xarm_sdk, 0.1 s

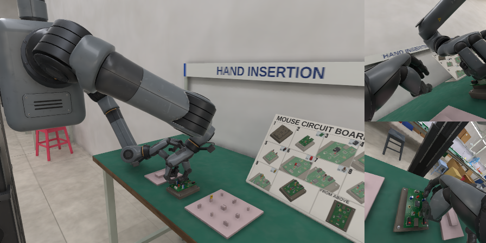R 432 -84 29, -7 -1 -100, -95 31 6, 1, tips 17 34 107, 25 59 109, 6 44 75, -13 40 67. L 522 15 86, 70 -54 -47, -45 17 -87, 26, tips 17 -26 124, 25 -68 125, 6 -68 124, -13 -41 66. Base. Camera -1 -754 460, 55 80 -24, 82 -57 0
right.set_servo_cartesian([431.9, -84.3, 28.7, 176.5, -2.0, -107.9])
right.set_gripper_position(10)
right.move_thumb(17.2, 33.8, 107.3)
right.move_index(25.0, 59.2, 109.2)
right.move_middle(5.6, 43.7, 74.8)
right.move_ring(-13.1, 40.4, 66.9)
left.set_servo_cartesian([521.7, 14.7, 86.2, -118.3, -7.0, -123.6])
left.set_gripper_position(226)
left.move_thumb(16.8, -25.8, 123.6)
left.move_index(25.4, -67.7, 124.9)
left.move_middle(5.6, -68.0, 124.4)
left.move_ring(-13.1, -40.5, 66.3)
base.move(0.0, 0.0, 0.0)

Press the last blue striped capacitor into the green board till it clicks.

right.set_servo_cartesian([431.6, -85.3, 37.1, 177.3, -0.9, -104.2])
right.move_thumb(17.3, 33.9, 108.1)
right.move_index(24.5, 59.4, 109.3)
right.move_middle(5.6, 43.7, 74.9)
right.move_ring(-13.2, 40.4, 67.0)
left.set_servo_cartesian([521.5, 15.0, 86.4, -118.3, -7.0, -123.6])
left.move_thumb(16.8, -25.6, 123.6)
left.move_index(25.5, -67.7, 124.9)
left.move_middle(5.6, -68.4, 124.6)
left.move_ring(-13.2, -40.5, 66.3)
base.move(0.1, -0.1, 0.0)
